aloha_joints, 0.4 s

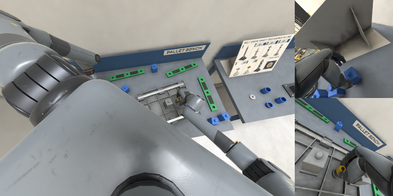R joints 30 28 -79 83 7 -34 50, 474 24 61, 0 0 -100, 76 65 0, 16, tips 17 29 123, 25 63 125, 6 61 124, -14 42 57. L joints 4 90 -62 90 122 -62 -154, 164 525 99, 0 -1 -100, 66 75 0, 61, tips 17 -8 124, 27 -85 125, 6 -85 125, -13 -41 66. Torso joints 901. Base. Head 36 68. Camera 96 34 810, 30 22 -93, 59 -81 0
[0.072, 1.574, -1.088, 1.565, 2.136, -1.078, -2.680, 0.63, 0.017, -0.008, 0.124, 0.027, -0.085, 0.125, 0.006, -0.085, 0.125, -0.013, -0.041, 0.066, 0.522, 0.495, -1.379, 1.452, 0.129, -0.602, 0.866, 0.17, 0.017, 0.029, 0.123, 0.025, 0.063, 0.125, 0.006, 0.061, 0.124, -0.014, 0.042, 0.057, 0.901, 0.000, 0.000, 0.000, 0.629, 1.186]

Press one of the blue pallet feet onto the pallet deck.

[0.072, 1.570, -1.090, 1.567, 2.129, -1.071, -2.673, 0.63, 0.017, -0.008, 0.124, 0.027, -0.086, 0.125, 0.006, -0.086, 0.125, -0.013, -0.041, 0.066, 0.512, 0.484, -1.374, 1.436, 0.115, -0.599, 0.874, 0.02, 0.021, 0.057, 0.112, 0.024, 0.046, 0.119, 0.006, 0.048, 0.118, -0.013, 0.042, 0.057, 0.901, 0.000, 0.000, 0.000, 0.628, 1.186]
